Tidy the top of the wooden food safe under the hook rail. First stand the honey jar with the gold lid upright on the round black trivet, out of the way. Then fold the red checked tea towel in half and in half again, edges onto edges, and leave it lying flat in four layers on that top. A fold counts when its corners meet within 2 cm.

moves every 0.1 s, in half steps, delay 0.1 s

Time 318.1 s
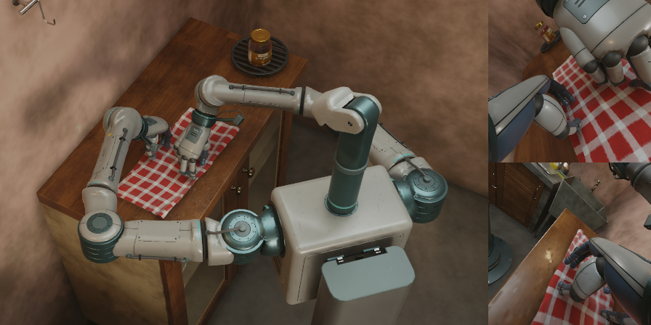C551 R474858531500600500447500415034t515522622i523571623m506572623r491531579l481532571e567808536 L448858547499600499447499415033t515477622i524428623m506428623r492468578l482468570e431803443

Rt500504500i500495500m500496500 Lt500496500i500505500m500505500
Rt500504500i500495500m500496500 Lt500496500i500505500m500504500
Rt500505500i500495500m500496500 Lt500496500i500505500m500504500
Ri500494499m500496500 Lt500495500i500505499m500504500
Rt501505500i500495499m500496500 Lt500495500i500505499m500504500
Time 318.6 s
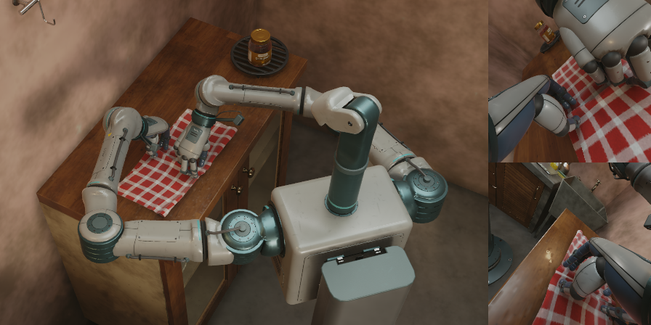C551 R474858531500600500447500415022t514527622i524564623m506566623r491531579l481532571e567808536 L448858547499600499447498415020t515471622i524437623m506436623r492468578l482468570e431803443

Rt501505500i500496499m500496500 Lt500495500m500504501
Ri500499500m500496500 Lt500495500m500504500
Rt500505500m500496500 Lt500495500m500505500
Rt500505500m500496500 Lt500495500m500505500
Rt500505500i500497499m500496500 Lt500495500m500505500
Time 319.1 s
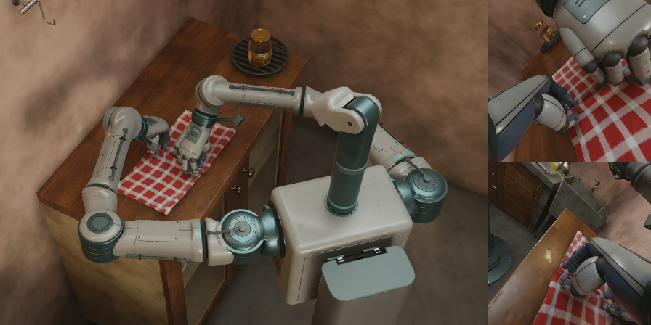C551 R474858531500600500447500415013t515532622i524560622m506560623r491531579l481532571e567808536 L448858547499600499447498415009t515465622i524441622m506441623r492468578l482468570e431803443

Rt500504500i500496499m500496500 Lt500495500i500495501m500505500
Rt500504500i500498499m500495500 Lt500495500m500505500
Rt500504500i500502500m500495500 Lt500494500m500506500
Rt500504500m500495500 Lt500493499i500499500m500507499
Rt501505500i500503501m500494500 L497506501t500492496i500504499m500505497r500501499
